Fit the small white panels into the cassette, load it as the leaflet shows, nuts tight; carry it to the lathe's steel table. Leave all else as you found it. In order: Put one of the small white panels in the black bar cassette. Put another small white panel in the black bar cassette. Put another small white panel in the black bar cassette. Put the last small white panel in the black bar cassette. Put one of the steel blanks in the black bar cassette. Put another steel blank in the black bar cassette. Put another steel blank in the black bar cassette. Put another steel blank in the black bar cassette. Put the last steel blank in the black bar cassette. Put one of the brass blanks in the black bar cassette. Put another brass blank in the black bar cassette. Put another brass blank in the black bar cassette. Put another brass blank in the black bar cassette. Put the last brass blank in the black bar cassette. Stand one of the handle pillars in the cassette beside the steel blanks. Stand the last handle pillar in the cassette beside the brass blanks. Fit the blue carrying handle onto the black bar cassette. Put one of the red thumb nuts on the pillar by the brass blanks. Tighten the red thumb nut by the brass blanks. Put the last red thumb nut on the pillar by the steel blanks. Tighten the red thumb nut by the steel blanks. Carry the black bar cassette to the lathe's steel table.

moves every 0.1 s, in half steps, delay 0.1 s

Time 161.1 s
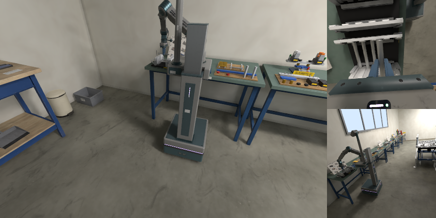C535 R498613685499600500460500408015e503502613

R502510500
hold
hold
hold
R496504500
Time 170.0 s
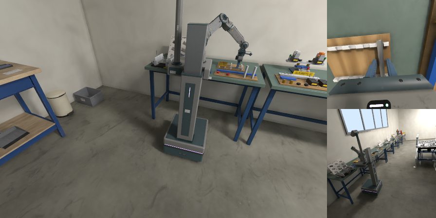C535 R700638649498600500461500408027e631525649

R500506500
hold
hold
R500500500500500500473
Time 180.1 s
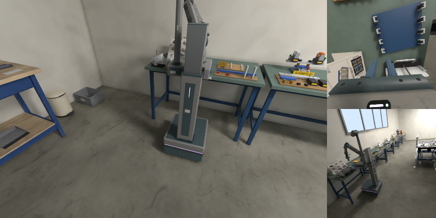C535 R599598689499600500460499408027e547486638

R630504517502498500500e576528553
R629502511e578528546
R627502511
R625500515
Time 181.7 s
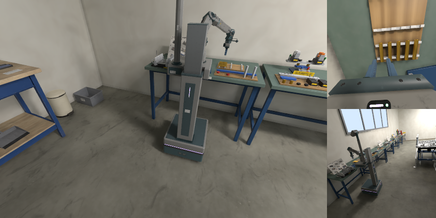C535 R679616698499600500461500408027e607522663

R500558500
R498550500
R498532502
hold
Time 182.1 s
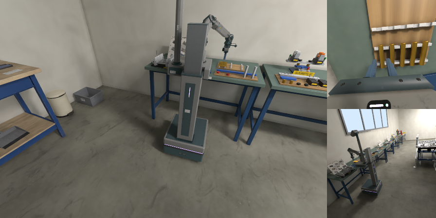C535 R679628698499600500461500408027e609528664

R500500500
hold
hold
R502512500
R502526500e502522506
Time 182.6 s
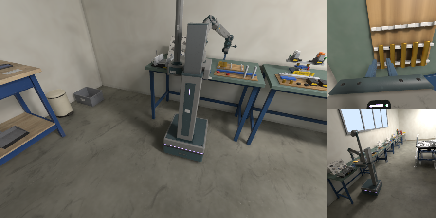C535 R679629699499600501461500408027e609529665

R500536500
R498536500
R498532500500502500500
R498528500
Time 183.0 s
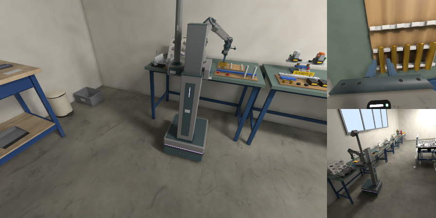C535 R679635699499600501461500408027e610533666

R498518500
hold
hold
R500500500500500500473
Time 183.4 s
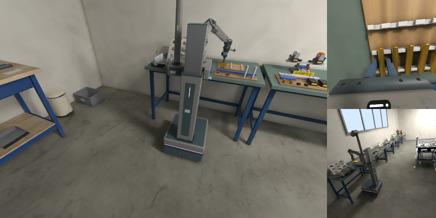C535 R679639699499600500460500408027e611536666

hold
hold
hold
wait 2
R500472500
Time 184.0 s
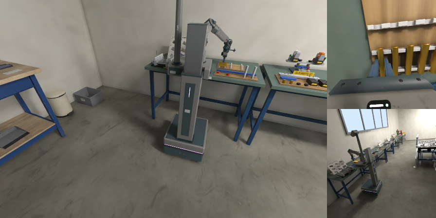C535 R679639699499600500460500408015e611536666

R498442500
R498412502
R496396502
R492386501e473440488
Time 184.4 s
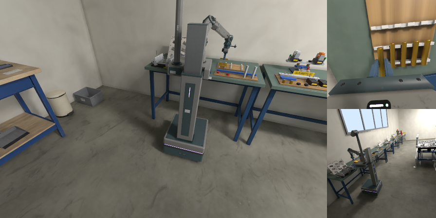C535 R678626699499600501460500408015e609529665

R480388499
R450402500
R422420500
R392446500
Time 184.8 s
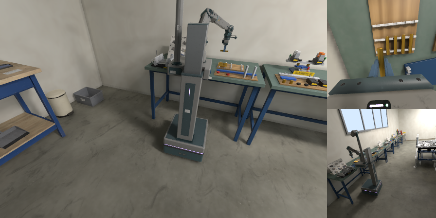C535 R671604699499600501460500408015e601515662

R374468501
R367486498e396452482
R367494496e400460479
R365500496e406462473
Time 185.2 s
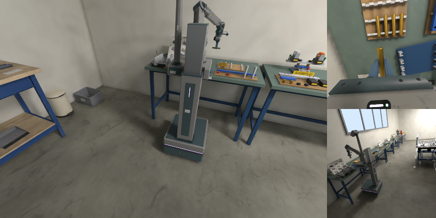C535 R645598699499600501460500408015e581502658

R365500496e411466468
R369498494e415470464
R371498493
R369498494
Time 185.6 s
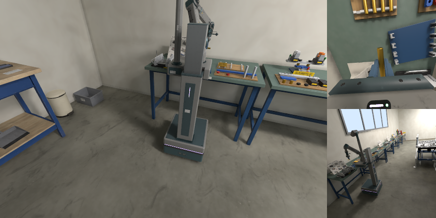C535 R617598698499600501460500408015e561494651

R365500496
R363498498
R363498498e424492453
R367500496
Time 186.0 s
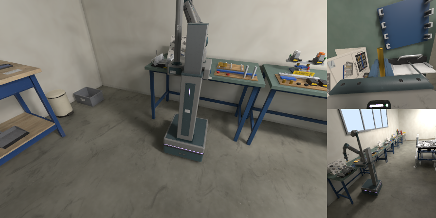C535 R589598698499600501460500408015e545490642

R371504491
R371502489
R371504489
R393516494
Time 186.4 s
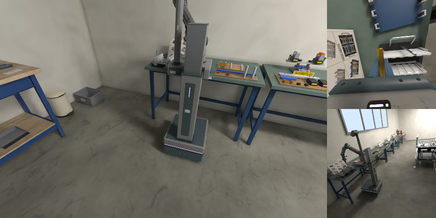C535 R561599696499600501460500408015e531489632

R424532500e457524493
R456550503
R474560502
R488560501
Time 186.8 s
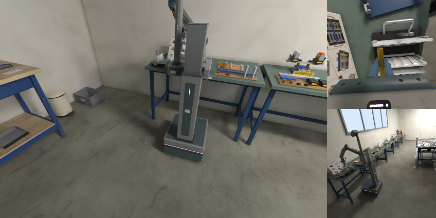C535 R546607696499600500460500408015e522493630

R496550498
R500528498
hold
hold
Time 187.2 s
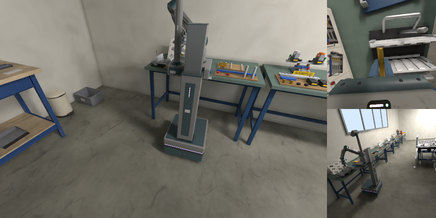C535 R545616696499600500460500408015e521498634

hold
R502500500
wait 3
R500506498
R500514498
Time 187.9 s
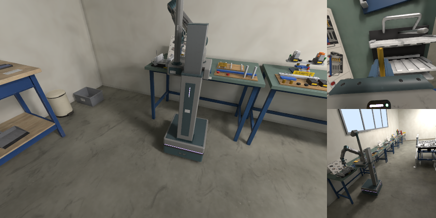C535 R545616696499600500460500408015e521498634

R500518500
R500518500
R502518502
R502520502
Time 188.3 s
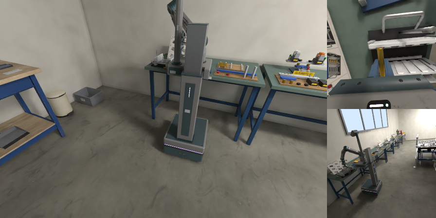C535 R545620696499600500460500408015e521500636

R500532502
R500546502
R500552502
R500552502e496534526
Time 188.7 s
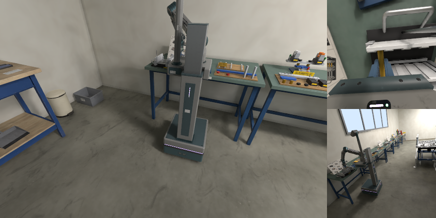C535 R545628696499600500460500408015e520504640

R500550502e498532524
R500544502e500528522
R500524502e501516512
Re500504504
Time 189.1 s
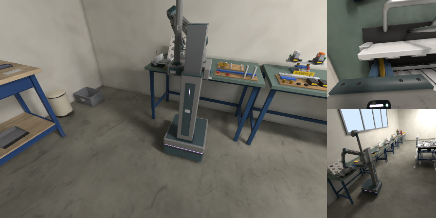C535 R545637696499600500460500408016e520511645

hold
hold
R500500500
hold
hold
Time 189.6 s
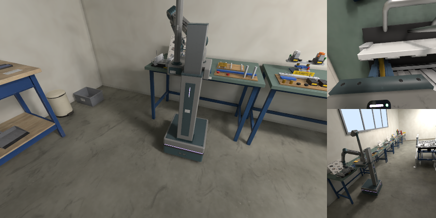C535 R545637696499600500460500408015e520511645

hold
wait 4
R500500500500500500515
R500500500500500500512
hold
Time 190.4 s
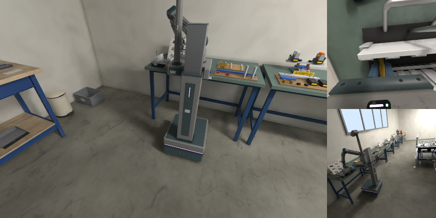C535 R545637696499600500460500408029e520511645

R502486498
R502464496500500502500
R502434496
R500410496
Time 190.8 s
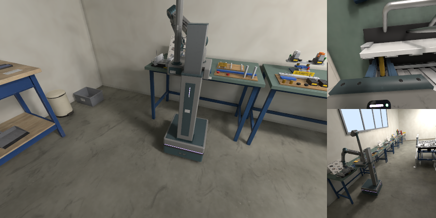C535 R545634696499600500460500408027e520508644

R502396500
R506392504e506448447
R528400502
R556410496
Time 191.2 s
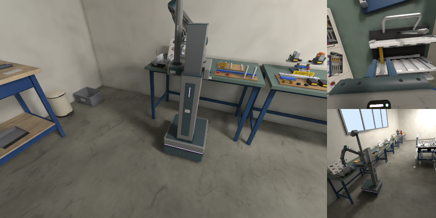C535 R546613696498600501460500408027e522496634

R590432493
R616460493
R630484494
R632498494e557496538
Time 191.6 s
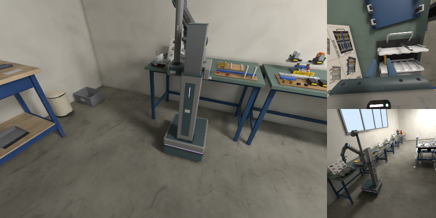C535 R563598695498600501460500408027e531488631

R632504494e557504544
R630504496e562508546
R630504498e566510545
R628502501
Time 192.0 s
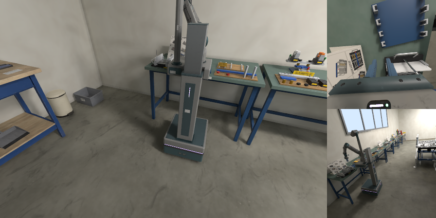C535 R590598694498600500460500408027e545488640

R628500499
R632500496
R630498494
R626498495e575526533
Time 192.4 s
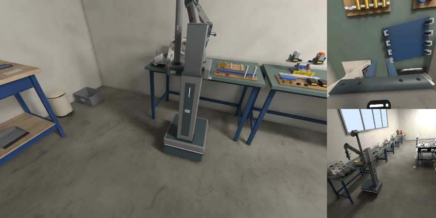C535 R618599693498600500460499408027e561491648

R626498495e576530530
R628500495e584534528
R630504494e588536524
R626508493e590540519
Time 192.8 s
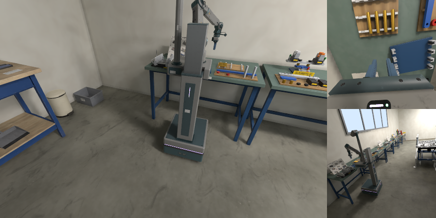C535 R645598692498600500460499408027e578497655

R612518494502498498500e583544516
R594530495
R568542497
R546550499
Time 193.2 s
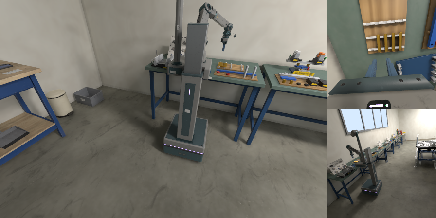C535 R669602690499600500461500408027e596507658

R526558500
R514562499
R506566500
R498566502
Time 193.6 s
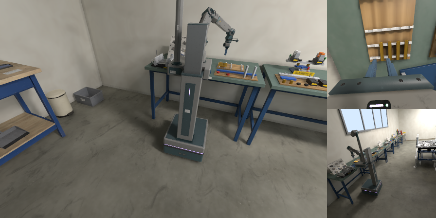C535 R676614690499600501461500408027e604515661

R496562502
R498554502
R498536500
R500516500
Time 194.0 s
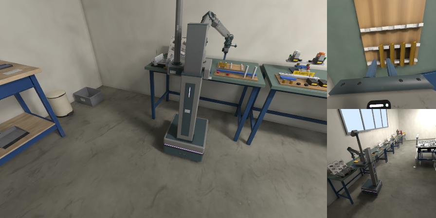C535 R675627690499600501461500408027e606522663

hold
hold
hold
R500512500
R500524498e501522510
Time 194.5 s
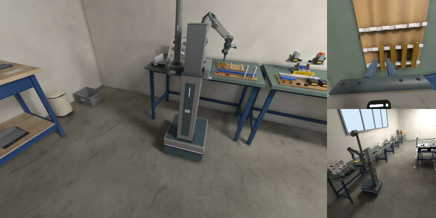C535 R675629690499600501461500408027e607523663

R500532500e503524510
R500532502
R502530498
R500528496
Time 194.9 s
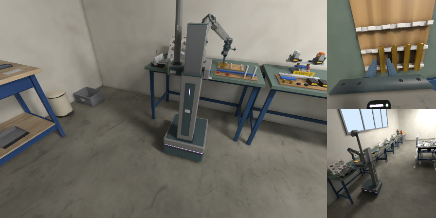C535 R675635690499600501461500408027e608527665

R500518498
hold
hold
hold
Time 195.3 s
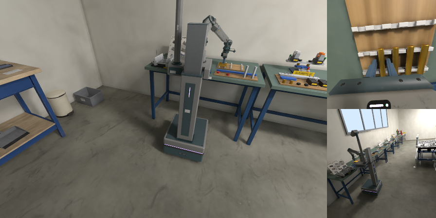C535 R676639690499600501461500408027e609529665

R500500500500500500473
hold
hold
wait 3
R498472500
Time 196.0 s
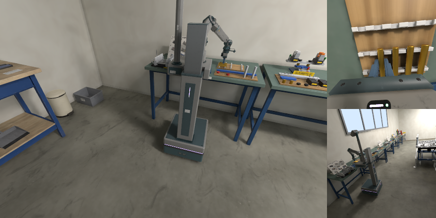C535 R676639690499600501461500408015e609529665

R498442502
R500412502
R500396500
R494386500e471440482
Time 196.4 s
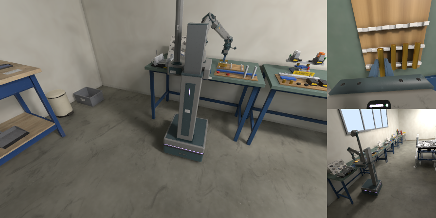C535 R675629690499600501461501408015e607523664

R480386497
R452398498
R424414498
R393444496
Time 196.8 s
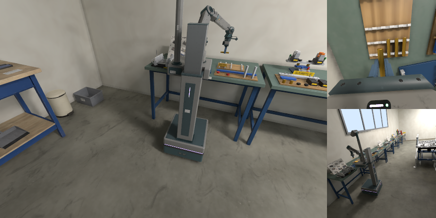C535 R671606690499600501461501408015e598508659

R373470495
R363490496e398454475
R361498496
R361504498
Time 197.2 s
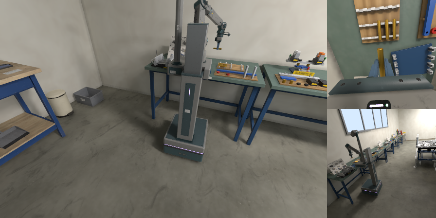C535 R646598689499600501461501408015e578496653

R364504500
R366504500
R366504500e417482462
R363502496
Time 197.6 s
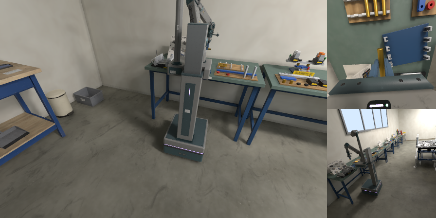C535 R617599689499600501461501408015e560489646

R361500494
R359500490
R359500490
R363498492
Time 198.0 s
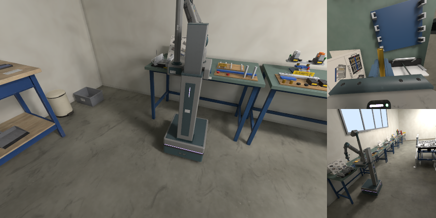C535 R588599688499600501461501408015e543485636

R367498494e434502451
R371500493
R377506495
R399520495
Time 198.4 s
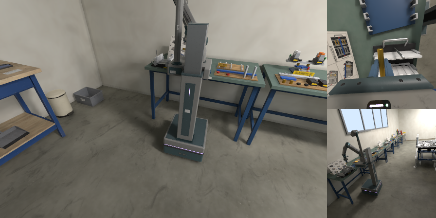C535 R559599687499600501461501408015e529485625

R426536497
R454548499500502502500
R476556502
R492556501
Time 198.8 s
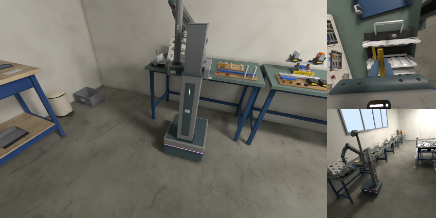C535 R542606687499600501460500408015e521489623

R500550500500500500500
R502530498
hold
hold
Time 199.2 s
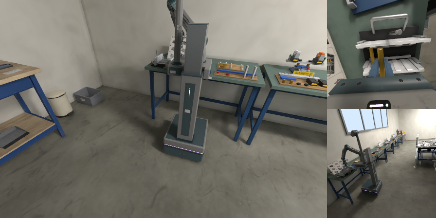C535 R541616687499600500460500408015e520494629

hold
hold
R502506502
R506512502500498502500e497510510
R506516502e497512512
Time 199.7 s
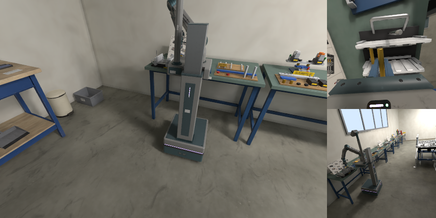C535 R541617687499600501460500408015e520494629

R504516500e499508510
R502516500e501510510
R500520500e499512512
R500532500e497518518
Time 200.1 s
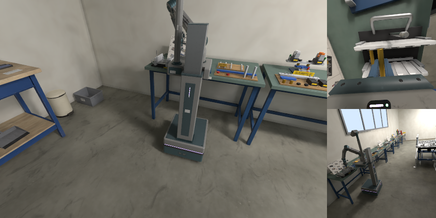C535 R542620687498600501461500408015e519497631

R500542500e496524524
R498548498e498528526
R498548498e498528526
R500546498e500528526
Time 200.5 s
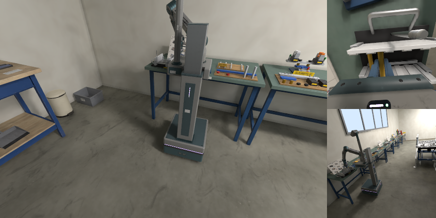C535 R542629687498600500461500408015e519502636

R502540500e502524524
R502524500e501514516
Re500504506
hold
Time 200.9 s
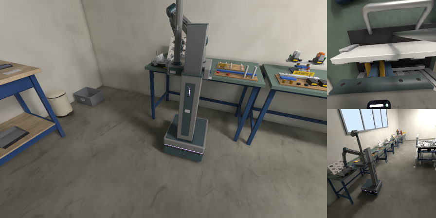C535 R542637687498600500461500408015e519507641

hold
R500502500500500500514
R500502500500500500512
hold
